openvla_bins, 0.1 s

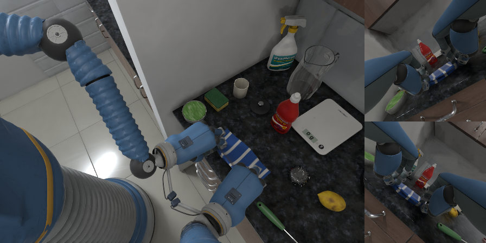R 228 205 812, 48 13 87, 54 -82 -17, 0, tips 27 62 198, 42 83 200, 11 83 199, -19 68 92. L 127 96 887, 48 13 87, -69 66 28, 0, tips 28 -67 195, 41 -90 199, 11 -88 198, -18 -68 92. Camera 865, -10 -48 -87

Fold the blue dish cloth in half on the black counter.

128 128 127 128 128 128 54 128 124 128 128 132 127 128 132 128 128 128 129 128 128 127 128 128 128 55 128 132 128 128 126 128 128 125 128 128 128 131
